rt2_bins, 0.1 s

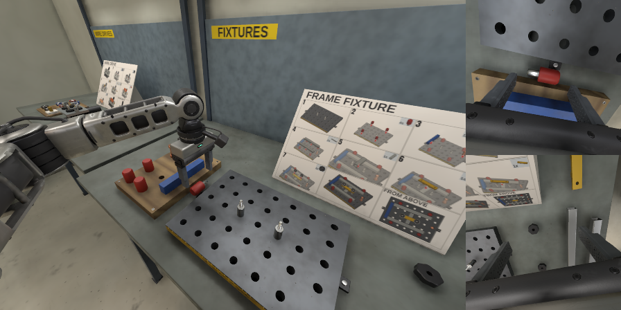R 432 -340 216, 0 0 -100, -20 -98 0, 110. L 466 255 65, 0 0 -100, -95 30 0, 84. Base. Head 19 34. Camera 124 29 403, 78 27 -56, 32 -95 0

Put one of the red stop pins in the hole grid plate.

0 128 128 128 128 128 128 0 128 128 125 128 128 128 59 128 128 128 128 128
